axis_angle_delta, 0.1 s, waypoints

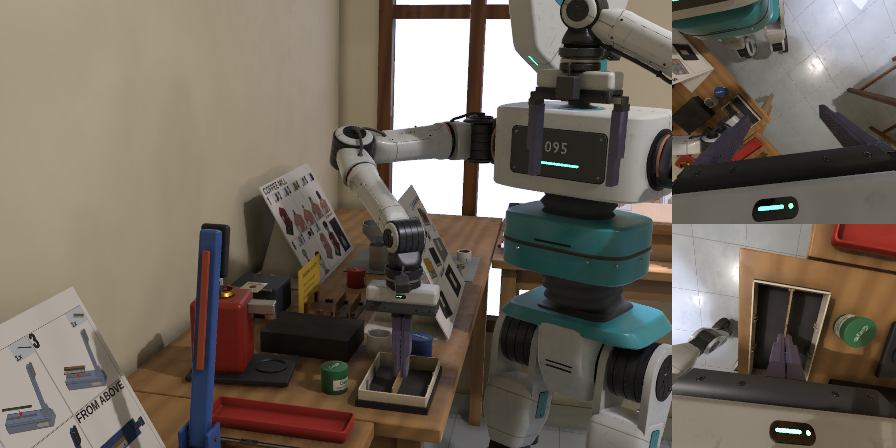R 456 -118 839, 0 0 -100, 50 -87 0, 1. L 345 142 1232, 0 0 -100, 0 100 0, 128. Base. Camera 1550 780 1457, -69 -68 -23, -70 71 1

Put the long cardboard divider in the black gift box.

right position: 0.0 0.1 -0.5; rotation: 0.45 -0.80 0.40 0.1; gripper: 0.0
left position: 0.0 0.0 -0.1
base: -0.1 0.0 0.0
